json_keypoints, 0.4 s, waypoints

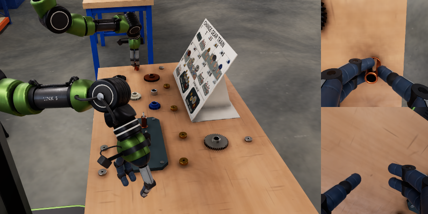R 454 -393 128, 0 0 -100, -59 81 0, 40, tips 0 -29 145, 12 28 147, -12 28 146. L 481 519 35, 0 0 -100, 13 99 0, 6, tips 0 12 144, 12 -8 146, -12 -14 147. Base. Camera 469 -949 698, 7 84 -53, 99 -10 -2
{"right": {"points": [454.7, -393.1, 247.8, 471.8, -417.6, 127.8, 436.6, -369.3, 127.8], "thumb": [0.0, -28.7, 145.0], "index": [11.5, 28.4, 146.5], "middle": [-11.5, 28.0, 146.0]}, "left": {"points": [481.0, 519.4, 155.3, 482.3, 532.1, 35.3, 478.8, 506.4, 35.3], "thumb": [0.0, 11.8, 144.3], "index": [11.5, -8.4, 145.9], "middle": [-11.5, -14.0, 146.8]}, "base": [0.0, 0.0, 0.000]}

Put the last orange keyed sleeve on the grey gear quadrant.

{"right": {"points": [454.7, -393.5, 247.7, 471.9, -417.9, 127.7, 436.5, -369.5, 127.7], "thumb": [0.0, -28.8, 145.0], "index": [11.5, 28.7, 146.5], "middle": [-11.5, 27.9, 146.1]}, "left": {"points": [481.0, 518.1, 166.5, 481.9, 527.8, 46.5, 478.9, 508.0, 46.5], "thumb": [0.0, -0.8, 138.6], "index": [11.5, 0.9, 141.3], "middle": [-11.5, 0.0, 141.8]}}
